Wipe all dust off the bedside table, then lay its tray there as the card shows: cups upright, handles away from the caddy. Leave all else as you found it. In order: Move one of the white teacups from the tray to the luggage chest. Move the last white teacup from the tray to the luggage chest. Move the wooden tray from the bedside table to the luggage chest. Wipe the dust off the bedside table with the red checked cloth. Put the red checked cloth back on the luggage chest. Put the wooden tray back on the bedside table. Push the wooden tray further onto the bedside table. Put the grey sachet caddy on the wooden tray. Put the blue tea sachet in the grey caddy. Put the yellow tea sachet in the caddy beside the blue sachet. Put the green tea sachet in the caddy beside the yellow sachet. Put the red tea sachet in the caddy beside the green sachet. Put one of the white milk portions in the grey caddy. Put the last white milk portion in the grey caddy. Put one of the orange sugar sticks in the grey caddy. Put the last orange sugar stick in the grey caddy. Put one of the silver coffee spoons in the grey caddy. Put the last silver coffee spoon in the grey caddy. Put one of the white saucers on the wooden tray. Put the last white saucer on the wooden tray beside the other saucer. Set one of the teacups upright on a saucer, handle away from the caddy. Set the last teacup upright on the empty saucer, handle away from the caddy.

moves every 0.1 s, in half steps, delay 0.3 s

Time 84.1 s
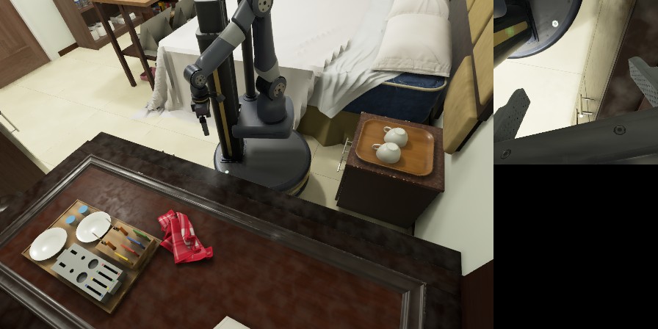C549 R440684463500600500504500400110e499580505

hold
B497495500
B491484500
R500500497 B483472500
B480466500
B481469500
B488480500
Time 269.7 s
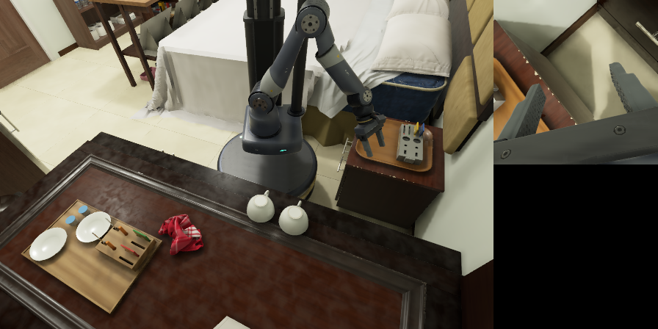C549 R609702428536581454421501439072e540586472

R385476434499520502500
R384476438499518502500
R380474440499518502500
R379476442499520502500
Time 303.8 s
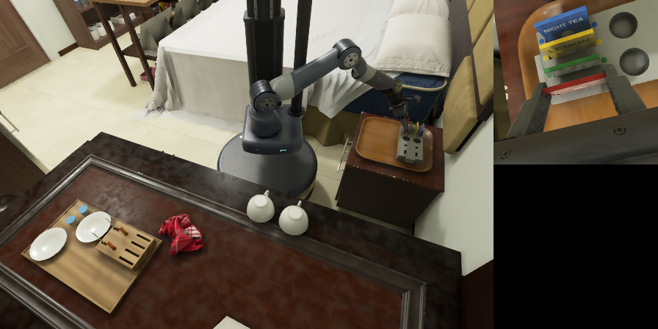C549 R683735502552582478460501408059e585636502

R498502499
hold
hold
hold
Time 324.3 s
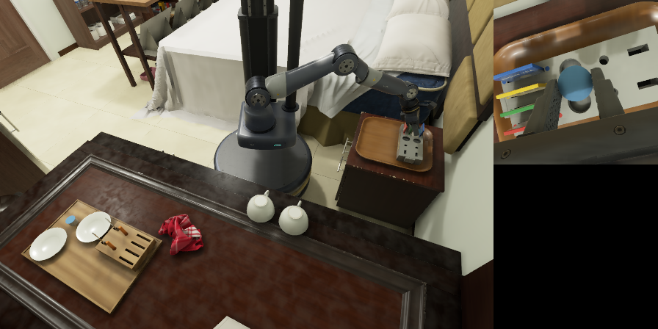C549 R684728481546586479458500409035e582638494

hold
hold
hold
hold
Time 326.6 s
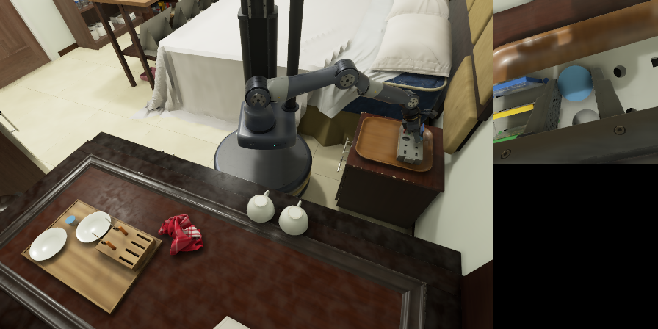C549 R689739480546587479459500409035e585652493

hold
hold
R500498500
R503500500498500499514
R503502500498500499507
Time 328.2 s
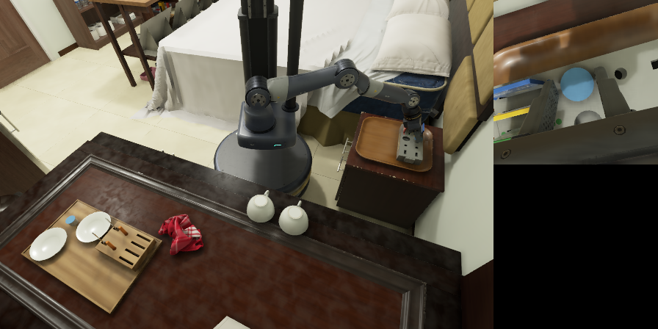C549 R690736480546586479459499409042e585651494

R497440500
R497458500
R498478499
hold
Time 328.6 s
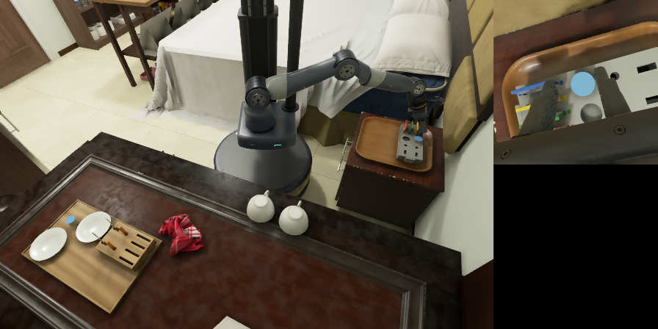C549 R689720480546586479459499409042e583640494

hold
hold
B500499500
B500492500
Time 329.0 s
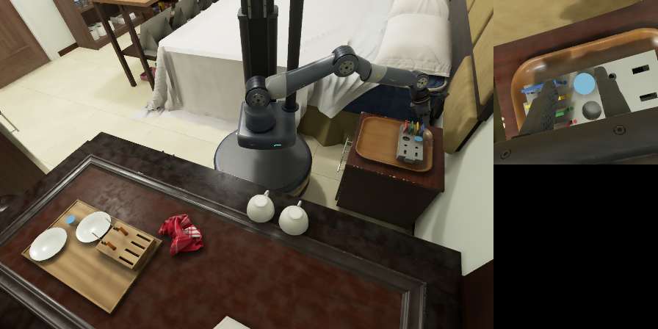C549 R689715480546586479459499409042e582638494

B499478500
B499462500
B499451500
B498445499
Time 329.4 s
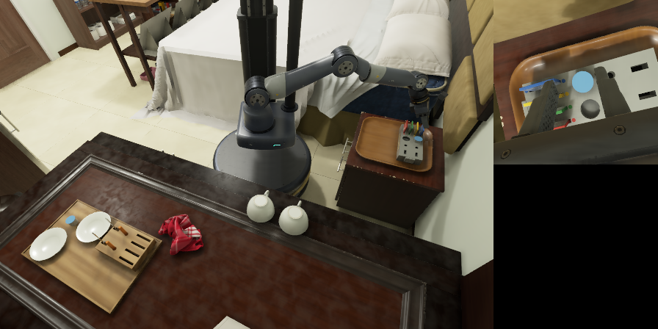C549 R687715480546586479459499409042e581638494

B498445499
B498447500
B499455500
B499468500
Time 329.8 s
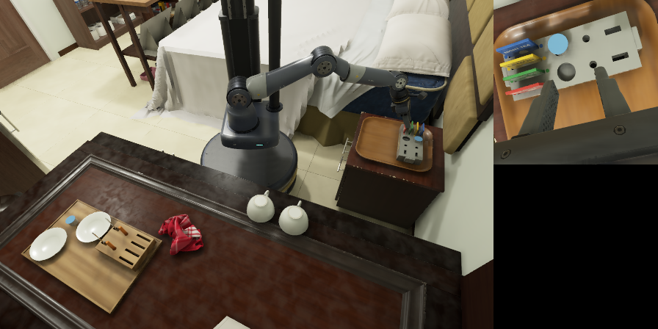C549 R666715482546586479459499409042e561637496

R500500500 B500485500
hold
hold
hold
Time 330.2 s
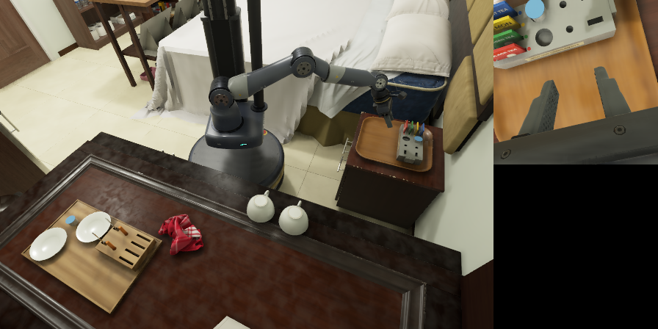C549 R649715484546586479459499409042e542638498

hold
R483494490500504500500
R468490476500506500500
R450482463500510500500
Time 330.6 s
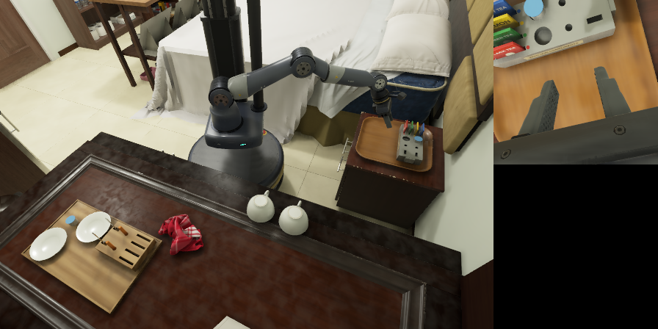C549 R649715484546586479459499409042e541638498

R433478450500514500500
R413472440500518500500
R396466432500522500500
R392464427500524500500
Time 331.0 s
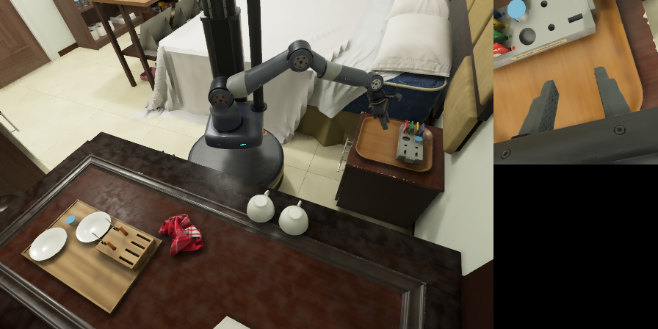C549 R641713478545586476454499411042e538630496

R394468425500524500500
R392470427502524501500
R392466431502524501500
R387464431499524502500
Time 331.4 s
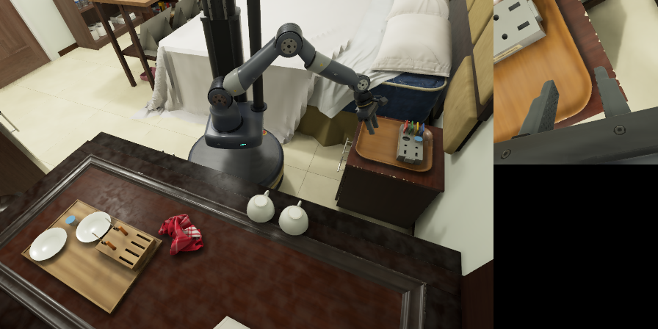C549 R620706463541586469440500420042e526612491

R384464428499524502500
R384468431499524502500
R383470433499526502500
R382468434502526501500
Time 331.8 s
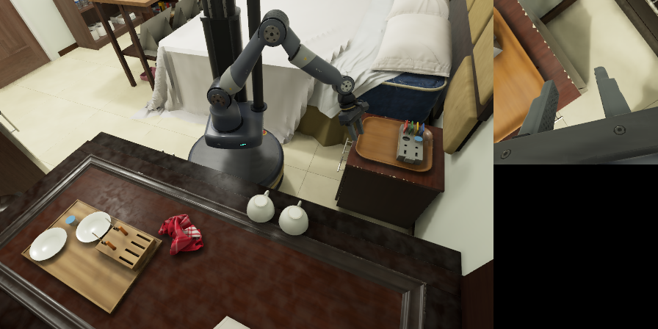C549 R596699447535586463427500431042e512598486

R382468437502526501500
R381468439499524502500
R378468439499524502500
R378468439500526500500
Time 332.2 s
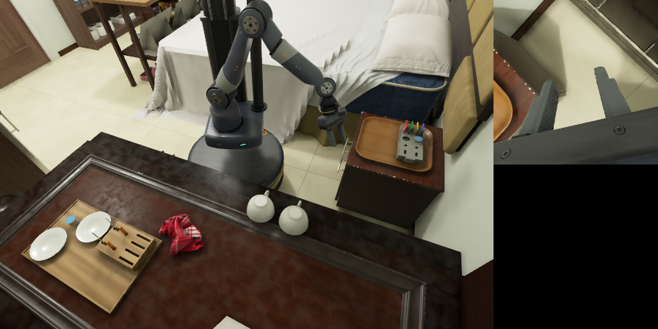C549 R571692433528586458416500446042e497588483

R379470442500526500507
R379470442499526502500
R381472446499524502500
R378472449499524502500
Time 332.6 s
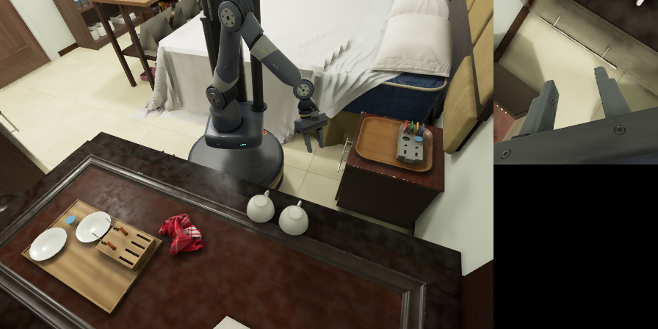C549 R545686420520586453408501462042e481582483

R376474452499526502500
R373476453502526501500
R372480451502526501500
R372480451499526502500
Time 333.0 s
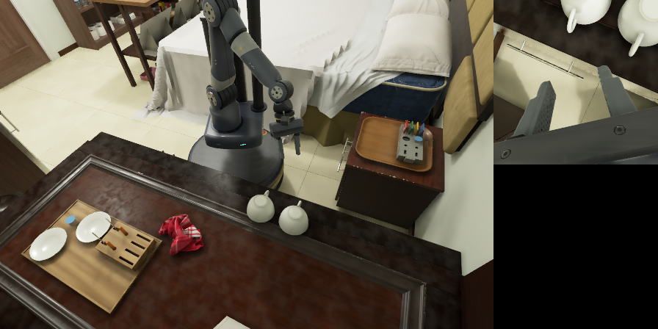C549 R519680408511586450402500479049e468579486

R374482455499526502500
R371484459499526502500
R367486461499526502500
R367488461499526502500
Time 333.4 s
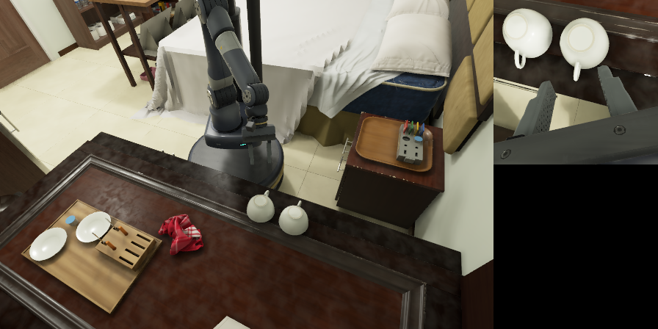C549 R489676397500586450400500500049e459577490

R369490462500526500500
R368494463500526500500
R365494467500526503500
R363496470500526503500
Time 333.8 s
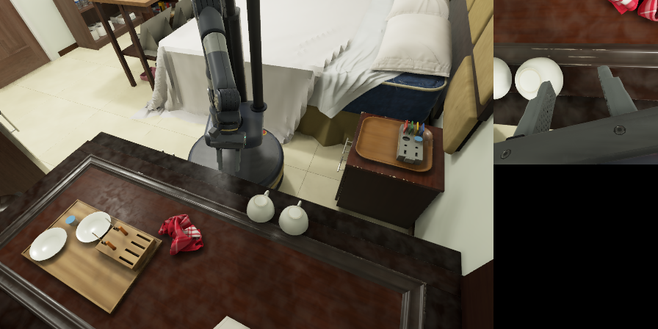C549 R464674390492586450401501517049e457577489

R362498471499524502500
R362504471499524502500
R365508474499526502500
R364512478499526502500
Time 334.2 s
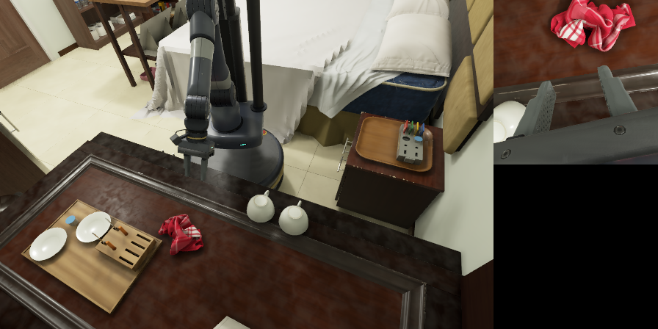C549 R435673383483587453406500535049e454578483

R365514484499524502500
R364516485502524501500
R366518485502526501500
R370522487499526502500
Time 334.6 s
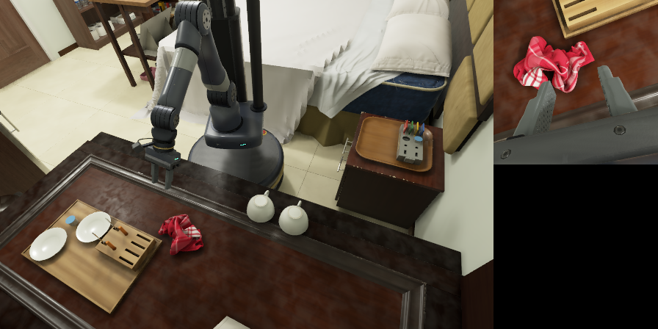C549 R407675378475586457414501551049e447581473

R370526490499524502500
R367530491499524502500
R370534490499524502500
R367536491500524500500
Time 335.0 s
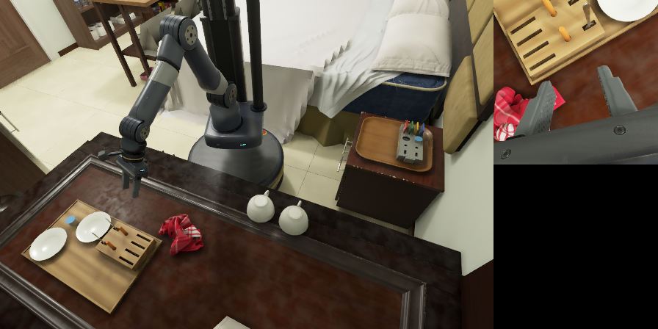C549 R378680375467587462425500566049e436587463

R368536493500522500500
R369540495499522502500
R372546494500524503500
R377548498500522503500
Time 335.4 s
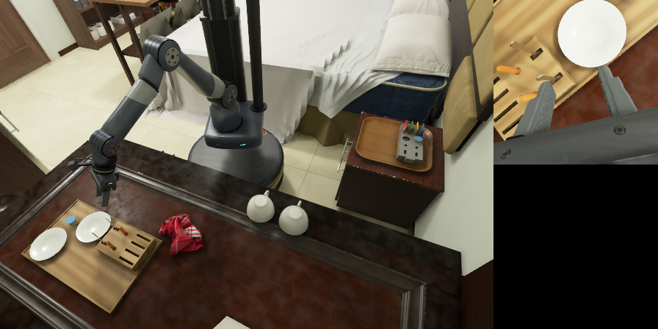C549 R350687373462587469438501578049e421597453

R384546501499520502500
R406550502499516502500
R433554500499512502500
R462550497
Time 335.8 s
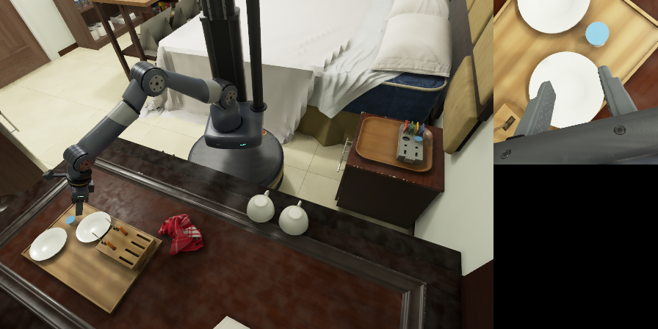C549 R320698373456587477453500588049e401619444

R487538498
R498518499
R500506500500500500500
hold
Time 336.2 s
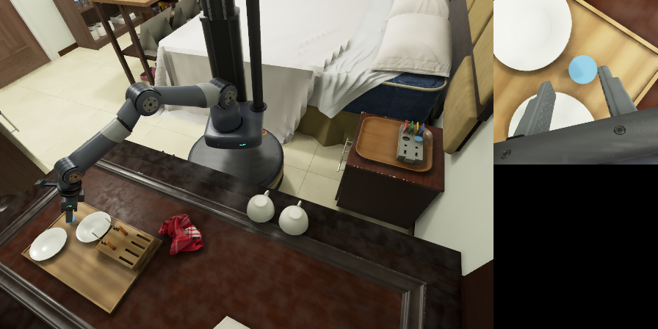C549 R311708372455587479458500591049e395631441

hold
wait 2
R504498501
hold
hold
